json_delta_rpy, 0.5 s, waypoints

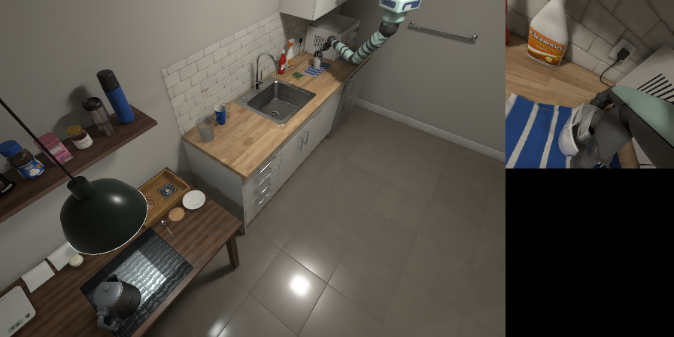R 630 -8 249, -6 0 -100, 100 5 -6, 79, tips 14 -3 125, 24 90 126, 5 93 126, -14 87 122, -36 85 110. Base. Camera -1176 1582 1397, 58 -28 -77, -44 -90 -1

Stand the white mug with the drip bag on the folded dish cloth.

{"arm": {"position": {"x": 0.1, "y": -0.1, "z": 0.2}, "rotation": {"roll": -0.1, "pitch": 0.0, "yaw": 0.0}, "grip": 0.84, "thumb": {"thumb_x": 0.0, "thumb_y": -1.1, "thumb_z": 0.0}, "index": {"index_x": 0.0, "index_y": 1.1, "index_z": 0.0}, "middle": {"middle_x": 0.0, "middle_y": 1.1, "middle_z": 0.1}, "ring": {"ring_x": 0.0, "ring_y": 1.1, "ring_z": 0.0}, "little": {"little_x": 0.0, "little_y": 1.0, "little_z": 0.0}}, "base": {"forward": -0.1, "left": 0.1, "turn_left": 0.0}}
